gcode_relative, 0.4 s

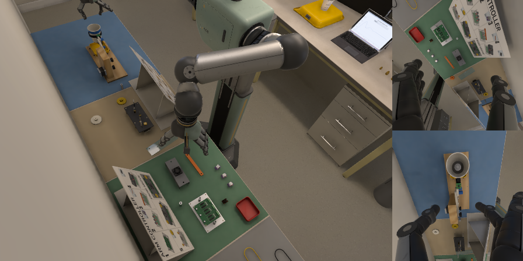R 434 -674 1187, 1 -2 -100, -100 7 -1, 69, tips 0 -44 145, 23 101 131, 0 42 147, -23 103 129. L 559 363 1364, 0 0 -100, 77 -63 0, 126, tips 0 76 145, 23 -74 147, 0 -74 147, -23 -74 147. Base. Camera 848 704 2160, -38 -38 -84, -80 60 8

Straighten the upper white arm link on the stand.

M2
